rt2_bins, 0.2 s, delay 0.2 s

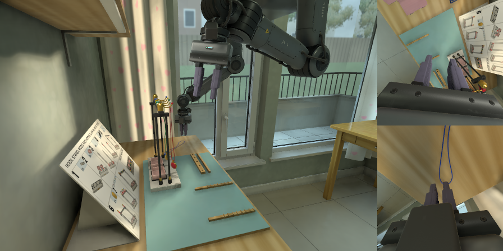R 265 -362 65, 0 0 -100, 88 -47 0, 14. L 342 285 404, 16 0 -99, 81 -57 13, 34. Base. Camera 503 761 472, -22 -93 -30, -97 24 -2

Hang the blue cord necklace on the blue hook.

0 128 128 114 128 128 127 218 128 128 128 128 128 128 163 128 128 128
